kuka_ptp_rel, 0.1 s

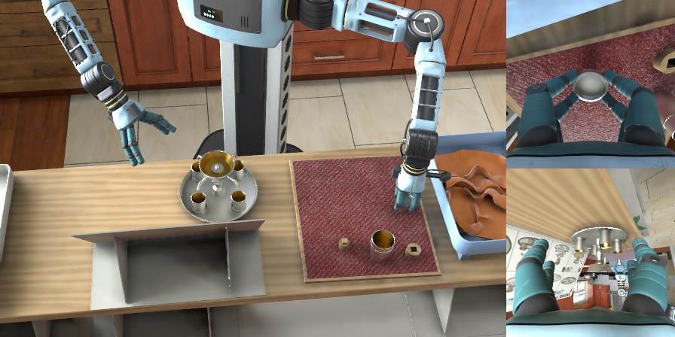R joints -66 131 41 114 141 -18 -150, 454 -78 111, 16 69 -71, -97 22 0, 112, tips 19 -66 131, 19 66 131, -19 66 131, -19 -66 131. L joints 91 97 -108 88 -90 73 3, 350 586 58, 0 0 -100, 98 21 0, 32, tips 19 24 131, 19 -25 131, -19 -24 131, -19 23 131. Torso joints 668. Base. Camera 1494 602 1525, -58 -22 -78, -36 93 0

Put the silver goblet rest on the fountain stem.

L: PTP_REL {A1 0.23, A2 0.24, A3 0.74, A4 0.20, A5 -0.11, A6 0.97, A7 -0.02}
L: GRIP(17.9)
L: SET_middle({middle_x 0.0, middle_y 1.1, middle_z -0.8})
